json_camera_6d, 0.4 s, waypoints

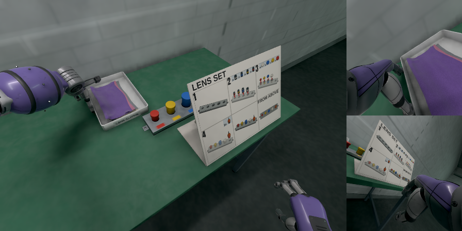R 297 233 434, 10 19 98, 18 -97 17, 52, tips 15 14 124, 24 80 126, 6 81 125, -10 40 66. L -390 -60 716, 0 64 77, 61 61 -51, 96, tips 14 12 123, 24 -105 124, 7 -107 125, -10 -40 66. Base. Head 12 50. Camera 541, 0 -64 -77
{"right": {"position": [0.297, 0.233, 0.434], "rotation": [-0.979, -0.155, 0.133, 0.176, -0.970, 0.167], "gripper": 0.052, "thumb": [0.015, 0.014, 0.124], "index": [0.024, 0.080, 0.126], "middle": [0.006, 0.081, 0.125], "ring": [-0.010, 0.040, 0.066]}, "left": {"position": [-0.390, -0.060, 0.716], "rotation": [0.790, -0.470, 0.395, 0.614, 0.605, -0.507], "gripper": 0.096, "thumb": [0.014, 0.012, 0.123], "index": [0.024, -0.105, 0.124], "middle": [0.007, -0.107, 0.125], "ring": [-0.010, -0.040, 0.066]}, "base": [0.000, 0.000, 0.000], "head": [0.209, 0.874]}

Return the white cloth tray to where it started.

{"right": {"position": [0.297, 0.233, 0.434], "rotation": [-0.979, -0.155, 0.133, 0.176, -0.970, 0.166], "gripper": 0.052, "thumb": [0.015, 0.013, 0.124], "index": [0.024, 0.080, 0.126], "middle": [0.006, 0.081, 0.125], "ring": [-0.010, 0.040, 0.065]}, "left": {"position": [-0.368, -0.074, 0.727], "rotation": [0.799, -0.461, 0.387, 0.602, 0.612, -0.512], "gripper": 0.096, "thumb": [0.016, 0.012, 0.123], "index": [0.024, -0.106, 0.124], "middle": [0.007, -0.106, 0.125], "ring": [-0.010, -0.041, 0.065]}, "base": [0.000, 0.000, 0.000], "head": [0.209, 0.873]}
